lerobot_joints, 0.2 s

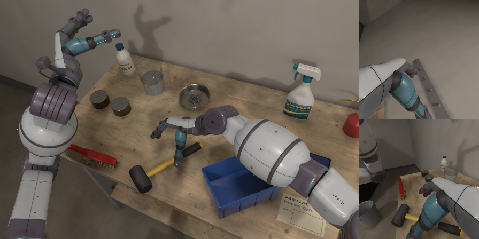R joints 121 29 -94 98 125 -45 7, 628 166 170, -52 31 -79, 50 87 1, 119, tips 21 -14 152, 34 130 154, 9 130 155. L joints 87 45 -14 132 10 -93 129, 698 337 585, 94 -32 9, -32 -95 -2, 119, tips 21 14 152, 30 -130 154, 6 -130 154. Torso joints 430. Camera 245 -190 968, 50 36 -78, 45 -89 -12
{"right_j1.pos": 121.1, "right_j2.pos": 28.8, "right_j3.pos": -94.1, "right_j4.pos": 98.2, "right_j5.pos": 125.1, "right_j6.pos": -44.8, "right_j7.pos": 7.4, "right_grip.pos": 100, "right_thumb_x.pos": 21.4, "right_thumb_y.pos": -13.7, "right_thumb_z.pos": 151.9, "right_index_x.pos": 33.9, "right_index_y.pos": 129.8, "right_index_z.pos": 153.6, "right_middle_x.pos": 9.0, "right_middle_y.pos": 130.2, "right_middle_z.pos": 154.5, "left_j1.pos": 86.5, "left_j2.pos": 45.2, "left_j3.pos": -13.7, "left_j4.pos": 131.7, "left_j5.pos": 10.4, "left_j6.pos": -92.7, "left_j7.pos": 128.6, "left_grip.pos": 100, "left_thumb_x.pos": 21.4, "left_thumb_y.pos": 13.6, "left_thumb_z.pos": 151.9, "left_index_x.pos": 29.9, "left_index_y.pos": -129.6, "left_index_z.pos": 153.6, "left_middle_x.pos": 5.8, "left_middle_y.pos": -130.1, "left_middle_z.pos": 154.5, "t1.pos": 430.4}

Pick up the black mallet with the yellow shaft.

{"right_j1.pos": 122.4, "right_j2.pos": 28.9, "right_j3.pos": -97.0, "right_j4.pos": 96.9, "right_j5.pos": 127.7, "right_j6.pos": -43.7, "right_j7.pos": 4.7, "right_grip.pos": 100, "right_thumb_x.pos": 21.3, "right_thumb_y.pos": -13.4, "right_thumb_z.pos": 152.0, "right_index_x.pos": 33.9, "right_index_y.pos": 129.8, "right_index_z.pos": 153.6, "right_middle_x.pos": 8.3, "right_middle_y.pos": 130.2, "right_middle_z.pos": 154.5, "left_j1.pos": 86.1, "left_j2.pos": 45.3, "left_j3.pos": -13.6, "left_j4.pos": 131.7, "left_j5.pos": 10.3, "left_j6.pos": -92.5, "left_j7.pos": 128.7, "left_grip.pos": 100, "left_thumb_x.pos": 21.3, "left_thumb_y.pos": 13.5, "left_thumb_z.pos": 151.9, "left_index_x.pos": 29.9, "left_index_y.pos": -129.5, "left_index_z.pos": 153.6, "left_middle_x.pos": 5.8, "left_middle_y.pos": -130.1, "left_middle_z.pos": 154.5, "t1.pos": 432.2}
